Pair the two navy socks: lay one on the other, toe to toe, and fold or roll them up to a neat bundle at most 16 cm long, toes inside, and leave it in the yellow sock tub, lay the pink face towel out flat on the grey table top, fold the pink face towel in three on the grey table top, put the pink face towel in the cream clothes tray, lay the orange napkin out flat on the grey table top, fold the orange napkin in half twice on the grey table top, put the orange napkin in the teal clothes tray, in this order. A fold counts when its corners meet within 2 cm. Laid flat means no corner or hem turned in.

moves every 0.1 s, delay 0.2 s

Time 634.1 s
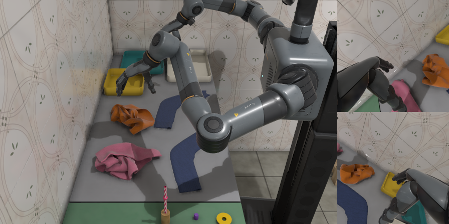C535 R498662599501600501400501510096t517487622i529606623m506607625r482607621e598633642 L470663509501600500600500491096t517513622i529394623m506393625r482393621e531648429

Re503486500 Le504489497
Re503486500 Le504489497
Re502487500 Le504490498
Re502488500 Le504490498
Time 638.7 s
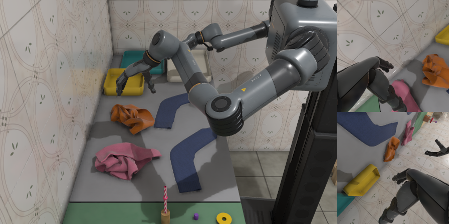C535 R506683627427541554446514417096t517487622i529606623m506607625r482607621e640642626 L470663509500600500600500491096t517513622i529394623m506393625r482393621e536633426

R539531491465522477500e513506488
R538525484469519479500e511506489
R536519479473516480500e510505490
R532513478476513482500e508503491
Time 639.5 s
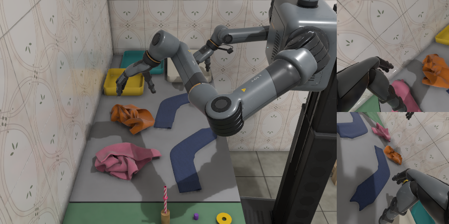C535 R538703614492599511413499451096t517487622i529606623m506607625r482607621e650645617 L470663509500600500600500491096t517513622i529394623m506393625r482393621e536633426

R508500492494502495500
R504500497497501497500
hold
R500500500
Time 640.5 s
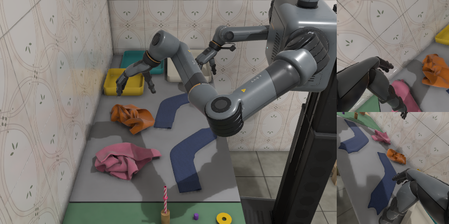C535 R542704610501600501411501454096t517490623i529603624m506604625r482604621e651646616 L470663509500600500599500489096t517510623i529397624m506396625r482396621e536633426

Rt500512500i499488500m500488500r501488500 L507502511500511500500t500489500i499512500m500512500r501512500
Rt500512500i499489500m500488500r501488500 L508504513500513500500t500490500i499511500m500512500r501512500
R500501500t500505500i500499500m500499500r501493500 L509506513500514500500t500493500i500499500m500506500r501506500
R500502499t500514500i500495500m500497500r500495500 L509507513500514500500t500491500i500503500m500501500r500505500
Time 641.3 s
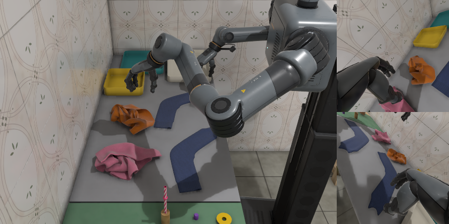C535 R542705610501600501411501454050t517515624i527581625m506583625r484581621e651646616 L476666519500600500589500455055t517489624i527417625m506417625r484418621e536634426

R500504500t500499500i500499500m500498500 L509513513500515500500t500499500i500502500m500501500
R500504500i500501500 L509515512500515500500t500496500i500504500m500503500
R500504500 L508516511500514500500t500505500i500499500m500501500e500500501
R500504499e500504496 L507516511501514500500t500503500
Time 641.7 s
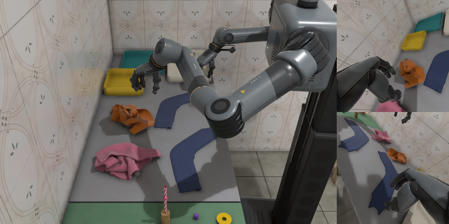C535 R542707610501600501411501454046t517517623i526578625m506580624r484580621e650646616 L481673526500600499575500434047t517484624i526421625m506420625r484420621e536635427

R500505499 L507516511501515500500m500499500
R500506500 L507517511500515500500
R500506500500500501500 L507518512500515500500
R500506500 L508520513500515499500
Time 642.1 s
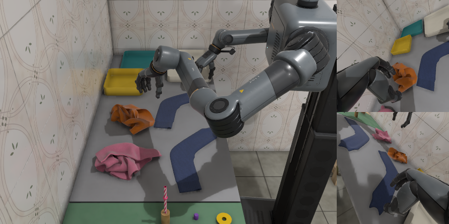C535 R542709609501600501411501454050t517514624i527580625m506580625r484580621e650648615 L483679530500600500561500420049t517486624i527420625m506420625r484420621e536636429

R501506500 L508520511500514500500
R500507500 L508521511501514500500
R500507500 L508522511501515500500
R500507500 L508523510500515500500
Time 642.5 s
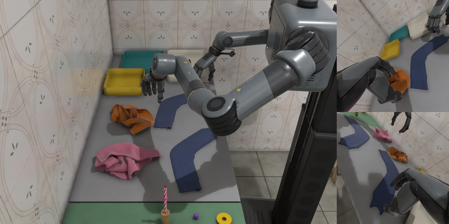C535 R542711610500600501411500454050t517514624i527580625m506580625r484580621e650649614 L487687535500600500542500409050t517486624i527420625m506420625r484420621e535637433

R500507500 L507524510500515500500
R500507500 L507524510500514500500
R500508500 L506523509500514500500
R500509500 L506525508500514500500
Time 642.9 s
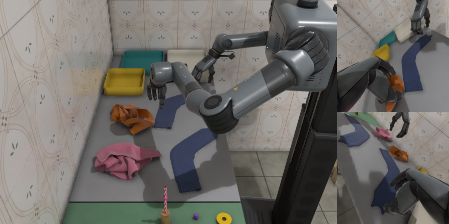C535 R542715610500600501411500454050t517514624i527580625m506580625r484580621e650649614 L490698539500600500520500402050t517486624i527420625m506420625r484420621e534639438

R500511500 L505530508500513500500
R500513500 L505534508500512500500
R500513500 L505534507500510500500
R500512500 L504531505500508500500
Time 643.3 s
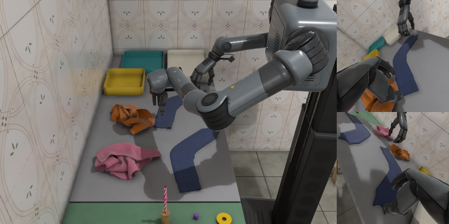C535 R542719610500600501411500454050t517514624i527580625m506580625r484580621e649651613 L492710543500600500500500400050t517486624i527420625m506420625r484420621e533642446

R500509500 L503524503500506500500
R500506500 L503517501500505500500
L502509500
hold
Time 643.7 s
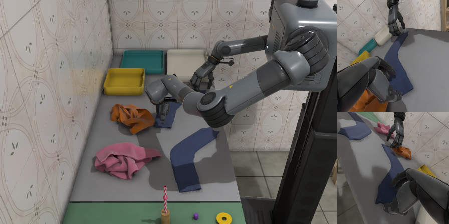C535 R542724610500600501411500454050t517514624i527580625m506580625r484580621e648652613 L494722545501600500488500401050t517486624i527420625m506420625r484420621e534646453

hold
hold
R500502500499500501500 L500502499502500500500
R500504500499500503500 L499505498504500500500
R501506500499500504500 L499506497504500500500
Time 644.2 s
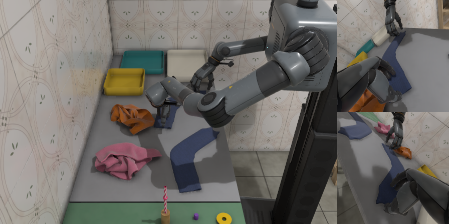C535 R542724610500600501411500454050t517514624i527580625m506580625r484580621e648652612 L494723545500600500487500401050t517486624i527420625m506420625r484420621e535646453

R501505500498500503500 L499506497504500500500
R501503500 Le501500497
hold
hold
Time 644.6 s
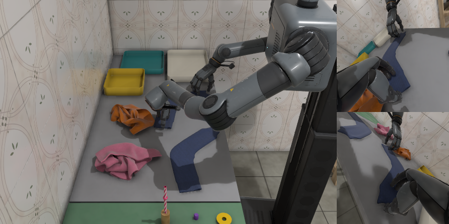C535 R542726610495600498411495454050t517514624i527580625m506580625r484580621e649652612 L494726544500600506487506401050t517486624i527420625m506420625r484420621e536648452

hold
R500501500 L501501500
R500502500 L500502500
R500503499 L500503500
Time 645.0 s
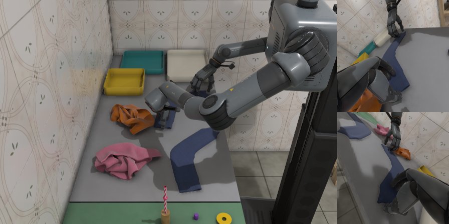C535 R542727610495600498411495454050t517514624i527580625m506580625r484580621e649652612 L494726544500600506487506401050t517486624i527420625m506420625r484420621e536648452

R500503499 L500503501
R500503500 L500503500
R500503500 L500503500
R500503500 L500504500
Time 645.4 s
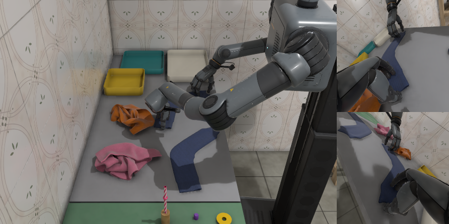C535 R542728610495600498411495454050t517513624i527580625m506580625r484580621e648653611 L494727545500600506487506401050t517486624i527420625m506420625r484420621e536648452

hold
hold
R499504501
hold
Rt499500500
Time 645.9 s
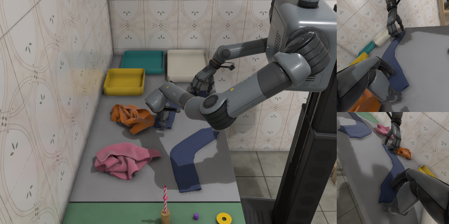C535 R542728609495600499411495454050t517513624i527580625m506580625r484580621e648653612 L494727545500600505487505401050t517487624i527420625m506420625r484420621e536648453

Rt499501500
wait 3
R500503500501499499500 L500503500499500500500
R500503500501499498500 L500503500498500500500
R499503500501500498500t499501500 L500503500497500500500t500501500
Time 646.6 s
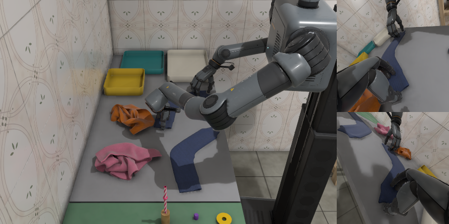C535 R542728610496600499411496454050t517513624i527580625m506580625r484580621e648653612 L494727545500600505487505401050t517486624i527420625m506420625r484420621e536648453

R500503500501500498500t498501500 L500503500
Rm500501500 L500503500
Rt499500500 L500504499
R500503501t501499500 Lt499501500
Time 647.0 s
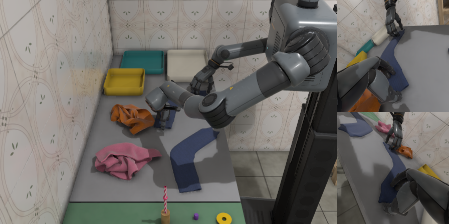C535 R542728609499600501411499454049t516514623i527580625m506580624r484580621e647654612 L494728545500600502487502401050t517486624i527420625m506420625r484420621e536647454

R500504501
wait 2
Rt501499500
Ri500501500 L500504499499500500500
hold
Lm500501500
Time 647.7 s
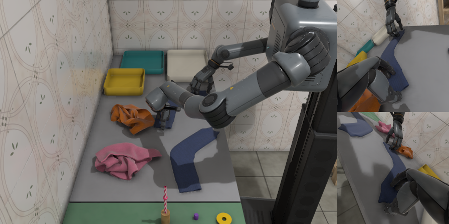C535 R542728609499600501412499453050t516514623i527580625m506580624r484580621e647654612 L494728545500600502487502401050t517486623i527420625m506420625r484420621e536647454

R500504500t501505500i500495500m500496500r500495500 L500504500t500495500i500505500m500505500r500505500
R498504499 L500504502
R497504498m500495500r500495500 L500504504m500505500r500505500
R496504498t500504500i500495500m500496500r500495500 L501504504t500495500i500505500m500505500r500504500
Rt500504500m500496500 L500504503
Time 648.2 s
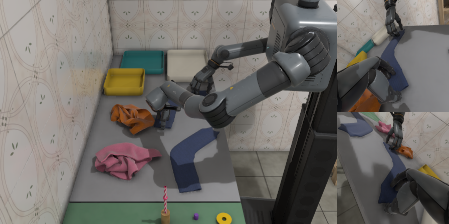C535 R541728609498600501412499453044t517516623i526577625m506577624r485576621e646654612 L494728546500600502487502401044t516484624i526423625m506424624r485424621e535648455

Rt500504500 Lt500496500r500502500
Rt500505500i500499500 Lt501495500i500503500r500504500
R500504500t501510499i500495499m500498500r500495500 Lt501485497i499508498m500504499r501506500
Rt502520496i499489498m500495499 Lt502477494i499513497m500507498r501506500
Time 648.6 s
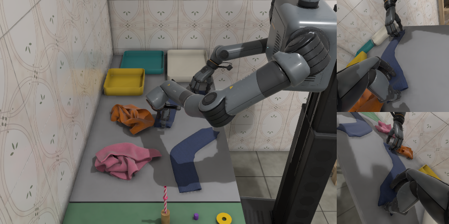C535 R540728609499600501412499453039t517517624i526573624m506572624r485572621e645654612 L494728547500600502487502401037t516482624i526428625m506428624r485428621e535648456

R499504500t503527493i499485497m500492498r500495500 L500504500t502477494i499513497m500508498r500505500
R498503500t502525492i499485496m500491498r500496500 L500503501t502481494i499512497m500508499r500504500
R498503499t501517494i499488497m500492499r500495500 L501503503t501487496i499510498m500507499r500504500
R497502498i499491498m500493499r500494500 L501503504t501490497i499509498m500506499r500505500
